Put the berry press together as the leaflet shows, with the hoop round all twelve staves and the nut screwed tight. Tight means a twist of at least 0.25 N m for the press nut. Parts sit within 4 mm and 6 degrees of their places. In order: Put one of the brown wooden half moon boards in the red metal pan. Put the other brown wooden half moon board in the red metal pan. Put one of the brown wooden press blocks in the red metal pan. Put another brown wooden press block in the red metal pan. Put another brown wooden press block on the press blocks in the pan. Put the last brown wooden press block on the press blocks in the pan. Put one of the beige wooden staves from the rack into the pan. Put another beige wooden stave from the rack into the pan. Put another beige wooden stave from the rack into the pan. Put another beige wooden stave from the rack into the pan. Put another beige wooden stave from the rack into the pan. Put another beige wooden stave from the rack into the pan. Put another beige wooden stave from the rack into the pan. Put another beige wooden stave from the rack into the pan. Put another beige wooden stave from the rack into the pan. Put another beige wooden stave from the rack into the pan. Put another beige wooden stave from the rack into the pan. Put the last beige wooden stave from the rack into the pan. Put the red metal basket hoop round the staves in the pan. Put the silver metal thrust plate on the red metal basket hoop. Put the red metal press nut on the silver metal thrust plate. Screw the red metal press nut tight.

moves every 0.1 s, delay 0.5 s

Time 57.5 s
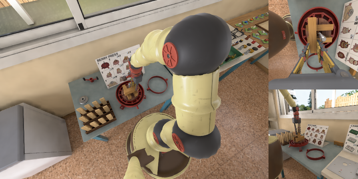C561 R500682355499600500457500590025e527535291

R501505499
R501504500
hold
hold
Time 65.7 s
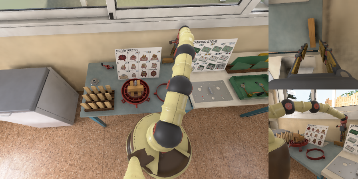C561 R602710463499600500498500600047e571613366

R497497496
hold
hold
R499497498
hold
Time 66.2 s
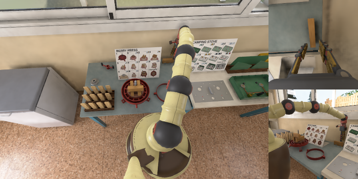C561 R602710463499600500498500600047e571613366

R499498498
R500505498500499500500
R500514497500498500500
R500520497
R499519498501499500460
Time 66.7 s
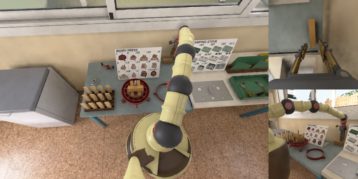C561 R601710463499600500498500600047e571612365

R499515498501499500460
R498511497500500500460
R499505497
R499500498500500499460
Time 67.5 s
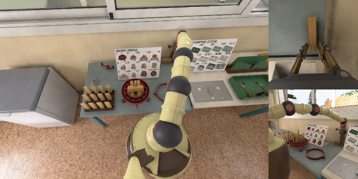C561 R601721463499600500496500600033e571619367

hold
R500484498
R500469498
R498450499501500500500
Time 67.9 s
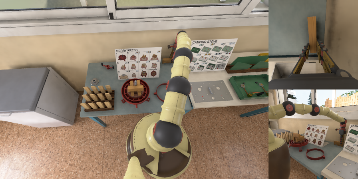C561 R601721463499600500496500600025e571619367

R497441497
R497437496
R496439494
R493441491
R490441489
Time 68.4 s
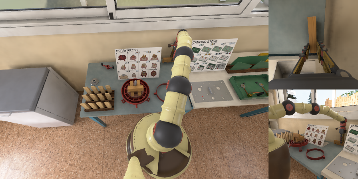C562 R601714463500600500496500600025e570612365

R487441485
R485442482
R482443478
R479447475
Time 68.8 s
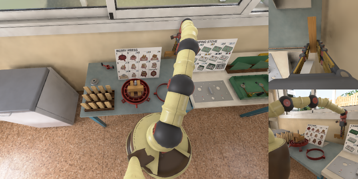C561 R600689462500600501496499600025e569596361

R472456471
R465468466
R460485462
R458499459
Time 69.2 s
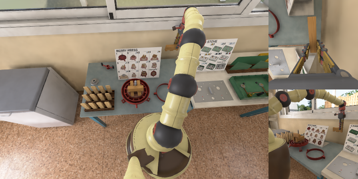C561 R595666456500600501496499600025e564577353

R458510457
R459514458
R459516460
R460515461
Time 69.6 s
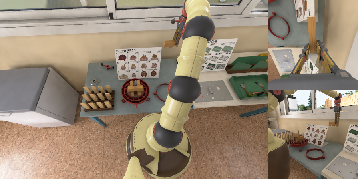C561 R583651444500600501496499600025e556559340

R461515461
R462515460
R461516459
R460516459
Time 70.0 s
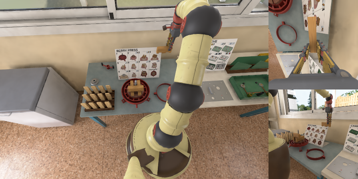C561 R566656428500600501496499600025e548548328

R460517460
R460517460
R460516459
R460515459500501501500
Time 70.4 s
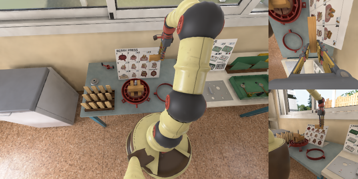C561 R550663413500600501496499600025e541542318

R461513461
R462513463
R468511468
R475511473
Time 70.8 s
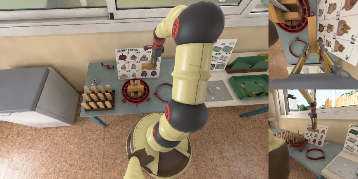C561 R534671397500600501496499600025e535539310

R482507480
R487504486
R494501493
hold
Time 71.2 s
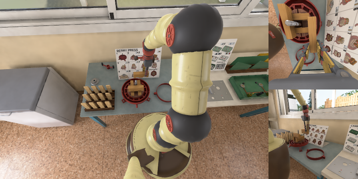C561 R518677382500600501497499600025e530538303

R501498500
hold
hold
hold
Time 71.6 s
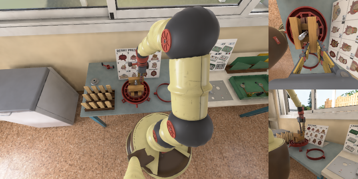C561 R510681374500600501496499600025e528537301

R502499499
R502499500
R502499500
hold
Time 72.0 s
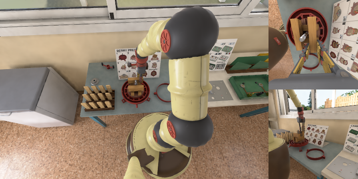C561 R510681374499600501497499600025e528537301

hold
hold
R500500498
R500501497
R500502496
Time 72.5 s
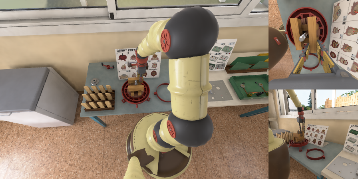C561 R510681374499600501497499600025e528538302

R500503497
R500504498
R501504499
R501504500
R501504500
R501504500
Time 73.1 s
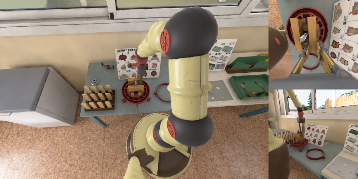C561 R510682373499600501497499600025e528538302

R500502500
hold
hold
R501498499
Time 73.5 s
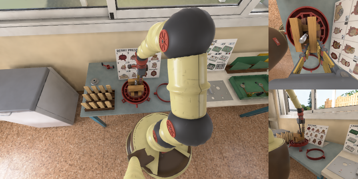C561 R510685373499600501497499600025e528539304

hold
R501499499500500501514
R501499499500500500510
R501499499500500500500
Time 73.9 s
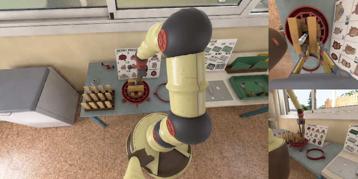C561 R510686374500600501497499600025e527539304

hold
hold
hold
hold
hold
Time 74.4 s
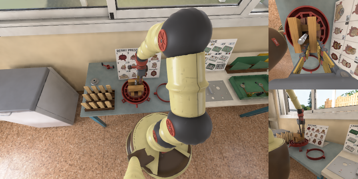C561 R510686374499600501496499600026e527539305

R500485500
R500470500500500500497
R497454499
R492450497
R474462497
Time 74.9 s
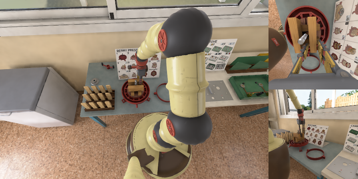C561 R510686374499600501497499600036e527539305

R456483496
R445502495
R443511494
R445516492
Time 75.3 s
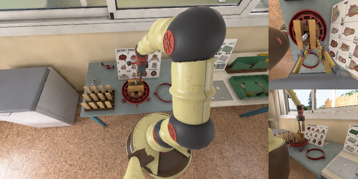C561 R508671373499600501497499600033e529534295

R447517492
R447519492
R446520493
R447519494
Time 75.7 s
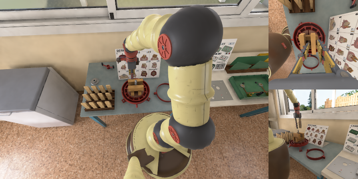C561 R488669372500600501497499600033e523535296

R449516495
R456513496
R464511497
R475508497
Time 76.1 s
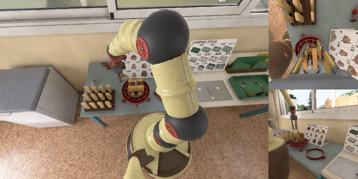C561 R466676369501600501497499600033e511540302

R484505498
R492502499
hold
hold
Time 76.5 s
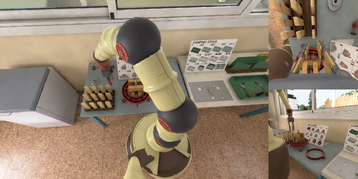C561 R448683368500600500497500600033e501545307

hold
hold
R501507500
R501516500
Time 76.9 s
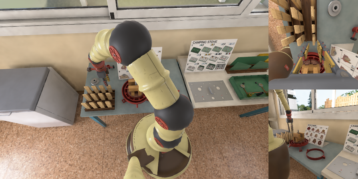C561 R443685368500600501497499600033e498547308

R500521500
R499518501500500501468
R501514500
R502509500
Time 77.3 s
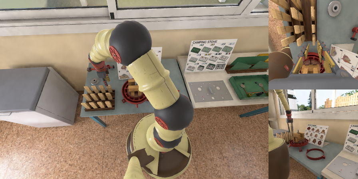C561 R442685368499600501497499600033e497548308

R502503500
R501500499
hold
hold
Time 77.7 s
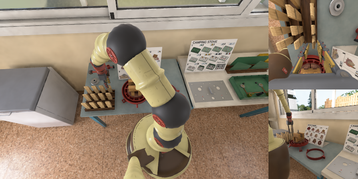C561 R442694368499600500497500600033e495552311

R501498500
hold
hold
hold
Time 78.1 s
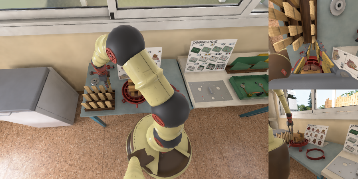C561 R442695368499600500497500600011e494552312

R501485500
R502471500500498500500
R506455499500492500500
R513449496500484500500
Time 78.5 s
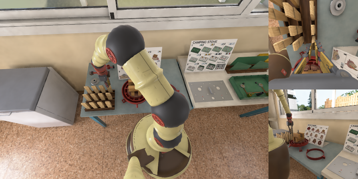C561 R442695368499600500497500600010e494553312

R521447495500472500500
R528452493500462499500
R531460494500455499500
R533466495499453499500
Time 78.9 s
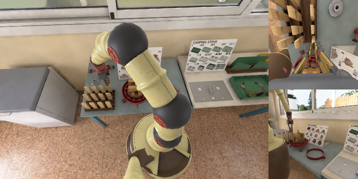C561 R443686368499600500492500600010e498548308

R534472495499452499500
R535473495500452499500
R535474494500452499500
R535474494500452499500
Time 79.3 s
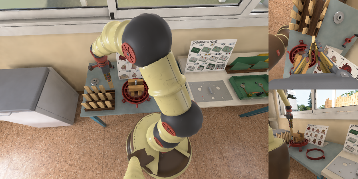C561 R452666365498600501446498584010e510538298

R535477494500452499500
R535479495500452499500
R535482495500452499500
R534484495500452499500
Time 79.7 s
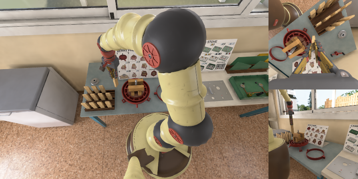C561 R466655362498600500405498531010e520532289

R534487495500452499500
R535489494500452499500
R535491494500452499500
R535491494501452499500
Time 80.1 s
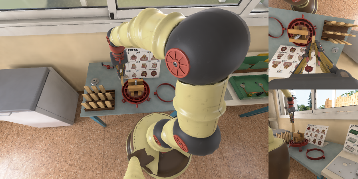C561 R482646359499600499410499456010e528529281

R535493493501452499500
R536494492500452499500
R536497493500453499500
R536500495500453499500
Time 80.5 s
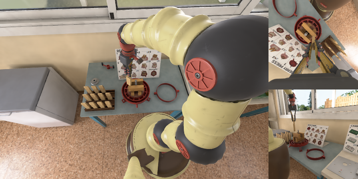C561 R494643357499600499451499413010e533527273

R535508495500452499500
R534517494500453499500
R530531494500459499500
R524543496501466499500
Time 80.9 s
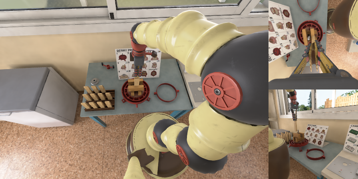C561 R509641355500600500517500401010e537527266

R517552498501476499500
R510552499500484500500
R501544501500492500500
R494534502501496500500
